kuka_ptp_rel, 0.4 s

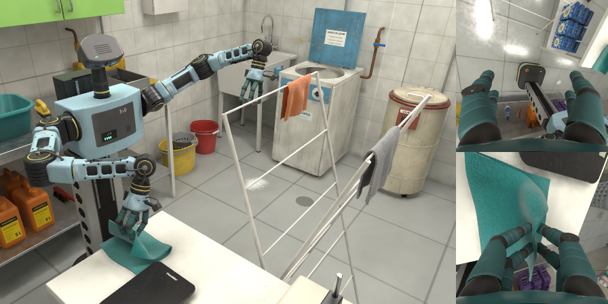R joints 93 40 -92 89 73 -106 129, 533 -271 930, 5 -42 -91, 11 -90 42, 0, tips 19 -6 131, 19 10 132, -19 12 130, -19 -2 130. L joints 143 57 -129 54 -52 111 -78, 468 449 1155, 3 -33 -94, 22 -92 33, 112, tips 19 66 131, 19 -66 131, -19 -66 131, -19 66 131. Torso joints 633. Camera 1311 -775 1701, -54 69 -48, 78 62 2

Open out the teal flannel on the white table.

R: PTP_REL {A1 8.35, A2 -11.24, A3 -13.86, A4 -3.57, A5 2.09, A6 -3.67, A7 6.48}
R: GRIP(0.5)
L: PTP_REL {A1 0.07, A2 -0.01, A3 0.01, A4 0.06, A5 0.00, A6 0.02, A7 0.08}
